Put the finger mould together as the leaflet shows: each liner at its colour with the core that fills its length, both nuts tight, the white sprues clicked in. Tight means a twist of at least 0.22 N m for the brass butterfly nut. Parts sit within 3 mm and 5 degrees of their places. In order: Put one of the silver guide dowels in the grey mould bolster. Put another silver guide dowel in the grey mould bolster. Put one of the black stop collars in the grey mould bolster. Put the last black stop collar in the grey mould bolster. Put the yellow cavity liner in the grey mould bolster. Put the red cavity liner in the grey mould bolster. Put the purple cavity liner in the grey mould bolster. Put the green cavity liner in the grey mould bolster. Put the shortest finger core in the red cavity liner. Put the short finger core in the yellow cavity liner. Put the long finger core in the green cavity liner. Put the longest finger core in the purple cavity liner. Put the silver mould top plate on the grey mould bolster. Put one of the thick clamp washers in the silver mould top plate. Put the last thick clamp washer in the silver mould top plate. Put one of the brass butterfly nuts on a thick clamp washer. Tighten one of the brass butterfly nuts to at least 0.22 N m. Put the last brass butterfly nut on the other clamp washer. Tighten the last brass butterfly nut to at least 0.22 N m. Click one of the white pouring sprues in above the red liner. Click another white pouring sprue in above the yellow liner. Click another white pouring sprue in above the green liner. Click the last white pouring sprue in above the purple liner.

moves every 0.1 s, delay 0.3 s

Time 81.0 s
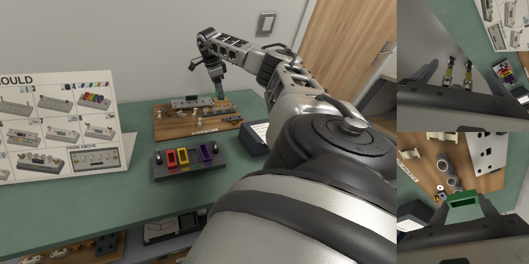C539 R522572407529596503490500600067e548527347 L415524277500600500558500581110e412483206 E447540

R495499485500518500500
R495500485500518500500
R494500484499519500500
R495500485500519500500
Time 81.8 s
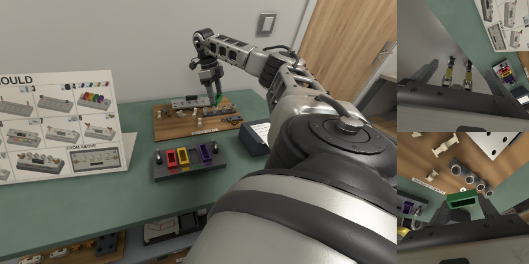C539 R517572393526596487546500589067e550528347 L415524277500600500558500581110e412483206 E447540

R495500484499518500500
R494501485500518500500
R494501485500519500500
R494500485500519500500
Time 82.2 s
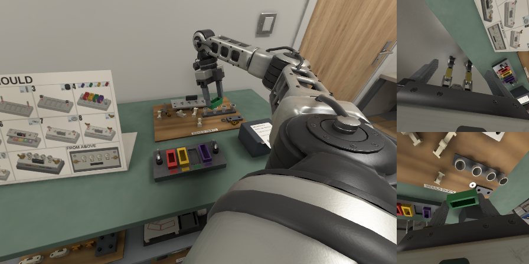C539 R515572385521595479572500570067e554529346 L415524277500600500558500581110e412483206 E447540

R495500485500518500500
R494500485500518500500
R494500485500519501500
R494499484500519501500
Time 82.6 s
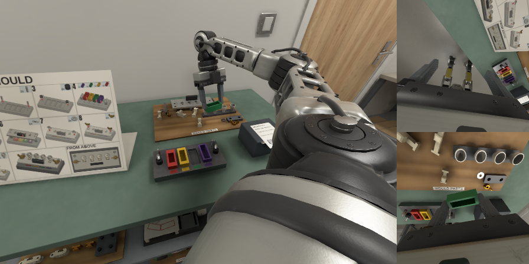C539 R512572378514595474588499547067e557529345 L415524277500600500558500581110e412483206 E447540

R495499484499518500500
R494499485499518500500
R493500486500519500500
R494500487500519500500
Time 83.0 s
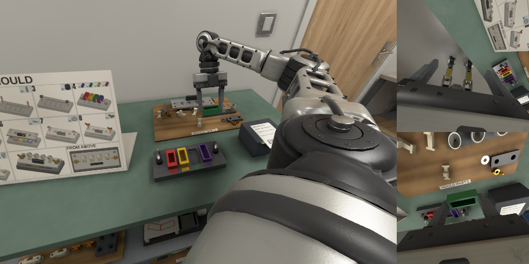C539 R510572372507596472597500523067e561529343 L415524277500600500558500581110e412483206 E447540

R494500487500518500500
R494500487500518500500
R494500487500518500500
R494500487499518500500
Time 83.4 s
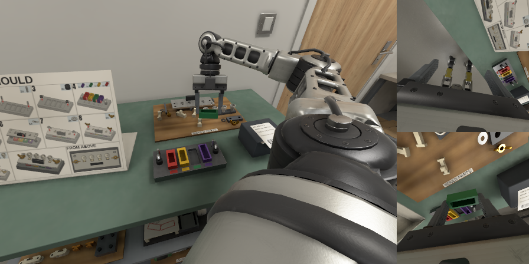C539 R508572366498596471600500494067e566529341 L415524277500600500558500581110e412483206 E447540

R494500487499519500500
R494499486500519500500
R494499486500518500500
R494499487500518501500
